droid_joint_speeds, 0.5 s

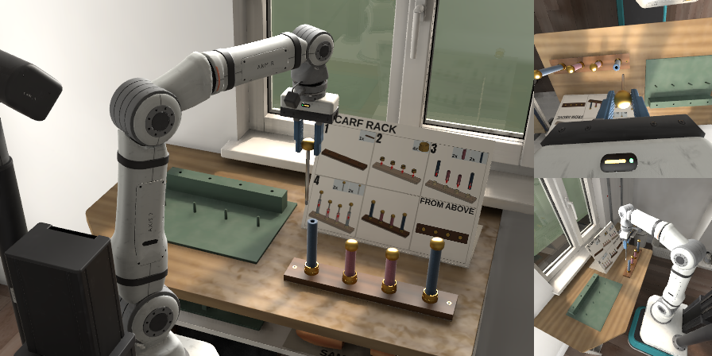R joints 31 2 89 0 89 -31, 419 -218 327, 0 1 -100, 1 100 1, 29. Torso joints 331. Base. Camera -860 -609 1038, 81 31 -51, 35 -94 -1

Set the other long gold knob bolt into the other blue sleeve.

[0.11, -0.04, 0.14, 0.00, -0.10, -0.11, 1.00, 0.000, 0.000, 0.000, 0.000]
